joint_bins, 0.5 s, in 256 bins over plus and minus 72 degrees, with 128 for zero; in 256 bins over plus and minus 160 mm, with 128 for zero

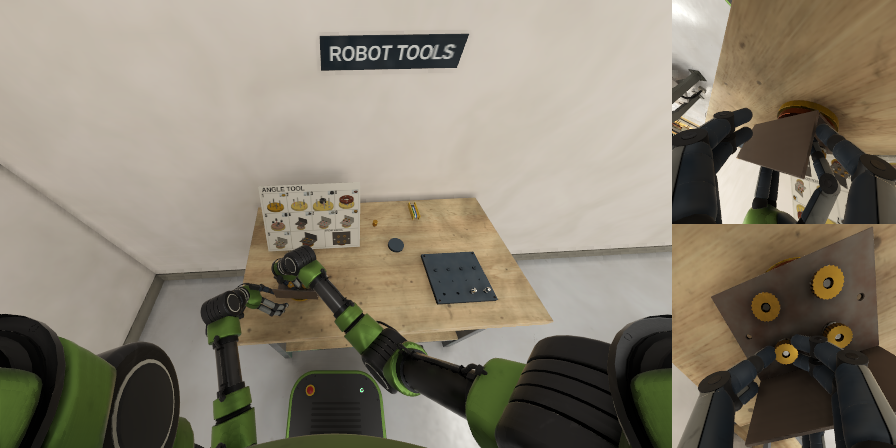R joints -43 16 83 21 -65 147, 458 176 72, -1 0 -100, -30 -95 0, 15, tips 0 -16 145, 12 16 146, -12 16 147. L joints 21 -23 121 20 -64 -148, 393 210 87, 17 -61 -77, 76 58 -29, 70, tips 0 44 145, 12 -42 146, -12 -42 146. Torso joints 708. Base. Head 0 52. Camera 107 2 887, 62 0 -78, 0 -100 0

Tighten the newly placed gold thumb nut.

128 128 128 128 128 128 54 128 107 135 128 144 133 128 147 134 128 128 128 128 128 128 141 128 128 128 128 128 128 128 128 128 128 128 128 128 128 128
